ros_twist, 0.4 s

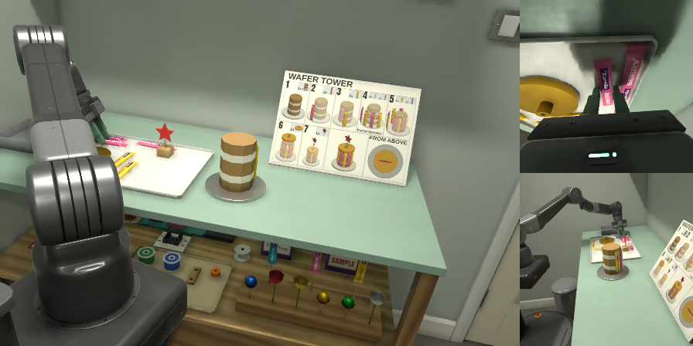R 599 478 23, 18 -39 -90, 95 30 6, 23. Base. Camera -304 -429 561, 82 33 -46, 41 -91 9

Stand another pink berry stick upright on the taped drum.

twist: {linear: {x: 0.020, y: -0.043, z: 0.076}, angular: {x: 0.07, y: -0.26, z: 0.06}}
gripper: {position: 0.018}
cmd_vel: {linear: {x: 0.000, y: 0.000}, angular: {z: 0.000}}
